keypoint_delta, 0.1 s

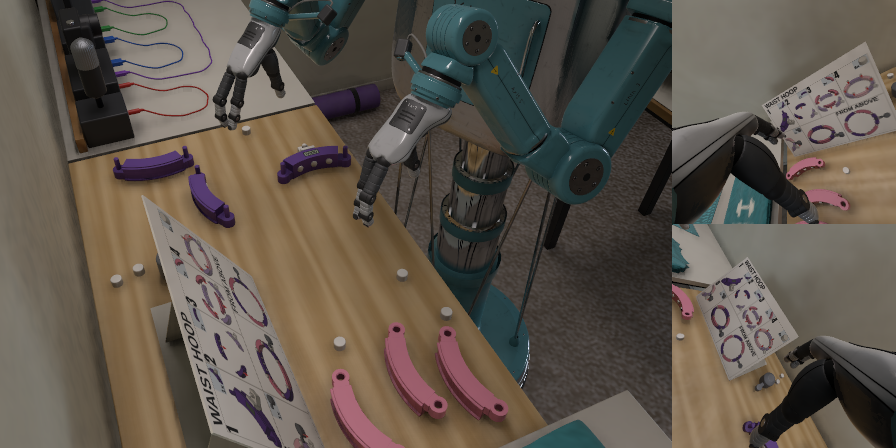R -131 579 866, 0 100 0, -65 0 -76, 96, tips 15 -12 123, 21 106 124, 4 106 125. L 75 555 626, 0 100 0, 65 0 76, 96, tips 15 12 123, 21 -106 124, 4 -106 125. Base. Camera 897, 0 70 71, 100 0 0

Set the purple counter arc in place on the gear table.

R500500500501500499501500499 L500500499500500501500501501 B495477551
